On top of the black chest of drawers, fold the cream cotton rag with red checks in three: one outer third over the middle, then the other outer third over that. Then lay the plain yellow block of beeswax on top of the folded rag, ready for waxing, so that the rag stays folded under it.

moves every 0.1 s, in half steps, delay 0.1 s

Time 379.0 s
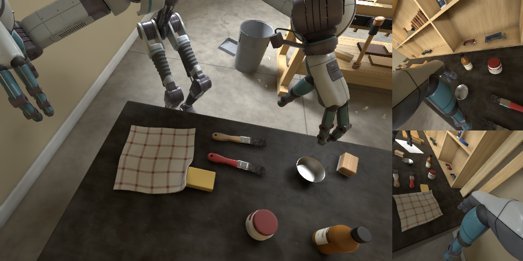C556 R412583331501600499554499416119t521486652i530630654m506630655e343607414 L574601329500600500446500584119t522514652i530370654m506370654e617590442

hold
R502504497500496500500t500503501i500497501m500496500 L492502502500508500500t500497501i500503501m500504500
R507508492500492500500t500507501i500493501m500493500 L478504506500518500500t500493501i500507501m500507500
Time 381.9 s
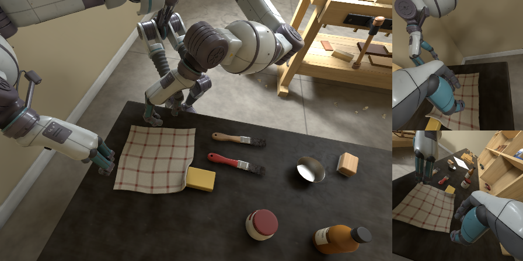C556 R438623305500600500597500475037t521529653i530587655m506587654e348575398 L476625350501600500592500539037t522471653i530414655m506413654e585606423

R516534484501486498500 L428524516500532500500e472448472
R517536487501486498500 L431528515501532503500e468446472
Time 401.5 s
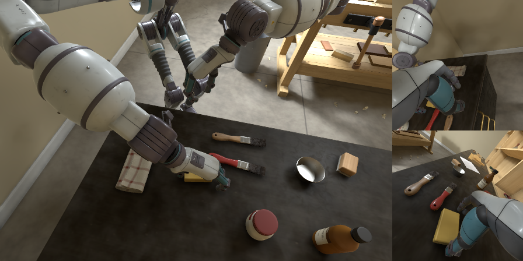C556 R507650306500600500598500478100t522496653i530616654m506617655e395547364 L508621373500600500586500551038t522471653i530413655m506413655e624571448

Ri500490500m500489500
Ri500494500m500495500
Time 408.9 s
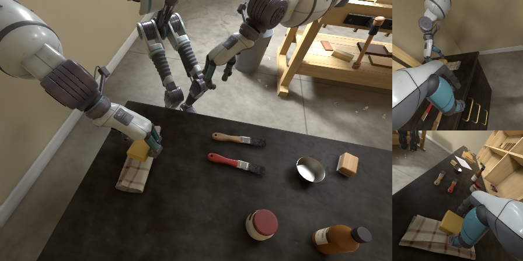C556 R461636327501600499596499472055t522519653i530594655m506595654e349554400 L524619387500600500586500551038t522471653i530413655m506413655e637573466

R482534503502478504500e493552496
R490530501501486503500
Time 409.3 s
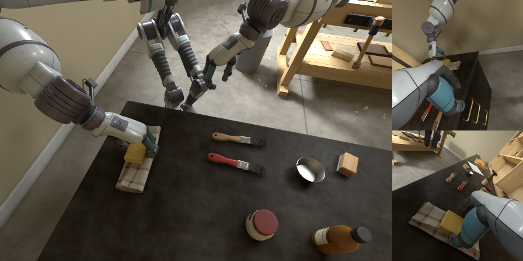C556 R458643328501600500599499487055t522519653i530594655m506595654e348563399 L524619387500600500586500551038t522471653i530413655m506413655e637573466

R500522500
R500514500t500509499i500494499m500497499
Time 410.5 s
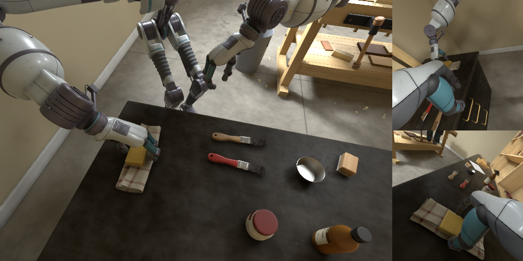C556 R457646328500600500599500486075t521509653i530605655m506605655e348565399 L524619387500600500586500551038t522471653i530413655m506413655e637573466

R500492500
R500480500
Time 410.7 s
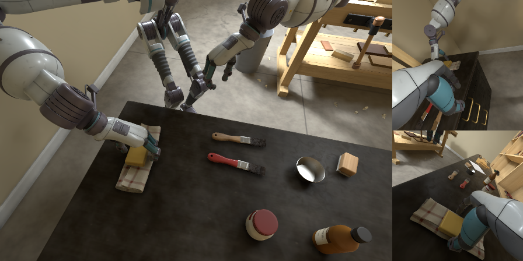C556 R457646328500600500599500486076t521509653i530606655m506606655e348565399 L524619387500600500586500551038t522471653i530413655m506413655e637573466

R499458502
R501436503
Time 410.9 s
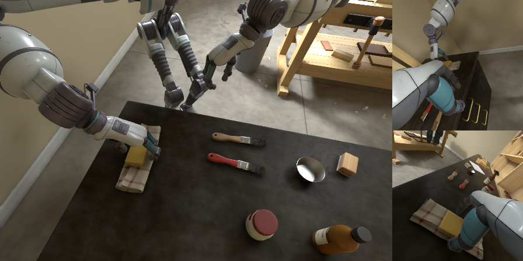C556 R457643328500600500599500486076t521509653i530606655m506606655e348562399 L524619387500600500586500551038t522471653i530413655m506413655e637573466

R500414507
R498402515
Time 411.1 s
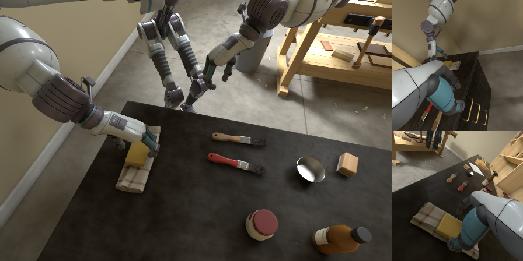C556 R457636328500600500599500486076t521509653i530606655m506606655e348556401 L524619387500600500586500551038t522471653i530413655m506413655e637573466

R497404521e499432525
R498414524e498442527
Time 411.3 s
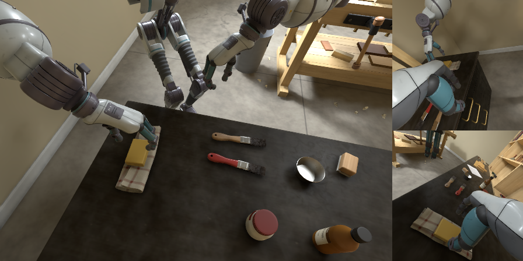C556 R457625330500600499599500486076t521509653i530606655m506606655e348548404 L524619387500600500586500551038t522471653i530413655m506413655e637573466

R499438522e500458521
R499462518e497474517
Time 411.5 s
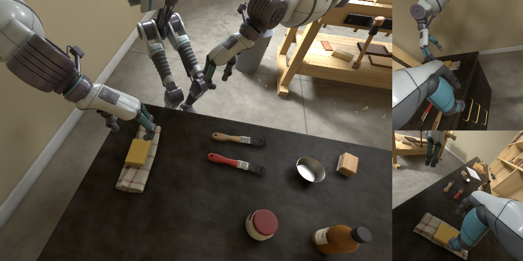C556 R457616332500600499599500486076t521509653i530606655m506606655e347543407 L524619387500600500586500551038t522471653i530413655m506413655e637573466

R499482509e498490508
Re498496503
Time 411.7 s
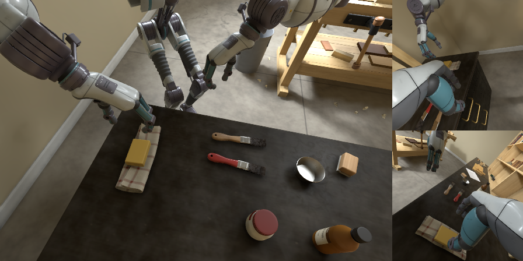C556 R457613334500600499599500486076t521509653i530606655m506606655e347541408 L524619387500600500586500551038t522471653i530413655m506413655e637573466

R500500500
hold
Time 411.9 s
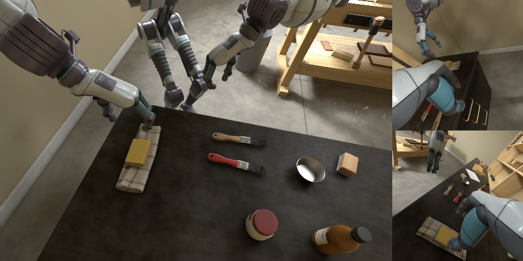C556 R457612334500600500599500486076t521509653i530606655m506606655e347541408 L524619387500600500586500551038t522471653i530413655m506413655e637573466

hold
hold
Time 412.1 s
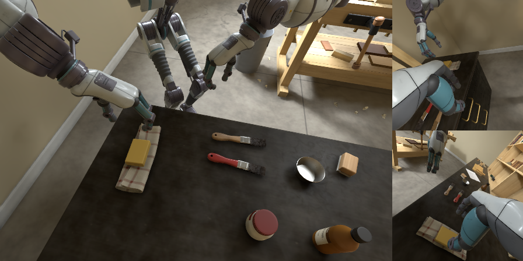C556 R457612334500600500599500486076t521509653i530606655m506606655e347541408 L524619387500600500586500551038t522471653i530413655m506413655e637573466

hold
hold
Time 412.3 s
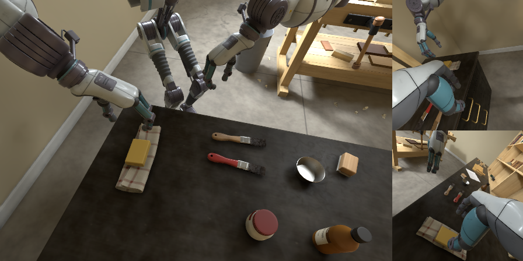C556 R457612334500600500599500486076t521509653i530606655m506606655e347541408 L524619387500600500586500551038t522471653i530413655m506413655e637573466

hold
hold
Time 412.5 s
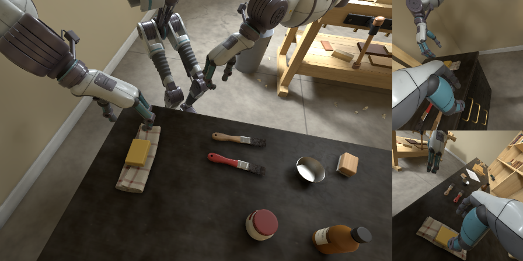C556 R457612334500600500599500486076t521509653i530606655m506606655e347541408 L524619387500600500586500551038t522471653i530413655m506413655e637573466

hold
hold
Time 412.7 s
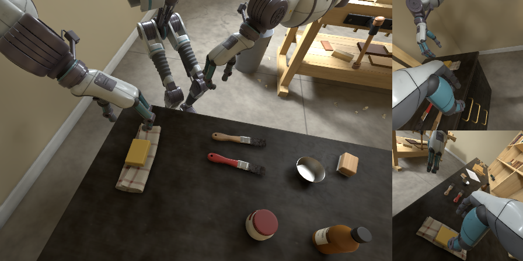C556 R457612334500600500599500486076t521509653i530606655m506606655e347541408 L524619387500600500586500551038t522471653i530413655m506413655e637573466

done
